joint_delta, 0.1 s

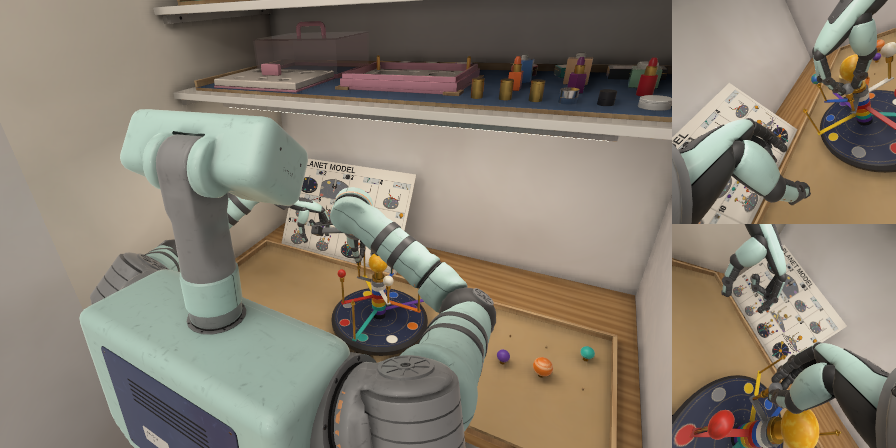R joints 74 13 -48 92 72 -114 91, 499 92 194, 3 1 -100, 94 34 4, 7, tips 13 30 104, 20 49 105, 5 50 105. L joints 47 51 -14 98 102 -101 40, 531 236 196, -9 -15 -98, -87 50 0, 32, tips 13 -9 105, 13 -69 105, 5 -36 63. Torso joints 299. Base. Camera -220 -345 737, 72 50 -48, 54 -84 -6

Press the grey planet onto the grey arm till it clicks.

R498500501500498503498493t501512496i499494498m500493497 Lt500500500i500500500m500500500 B500500500
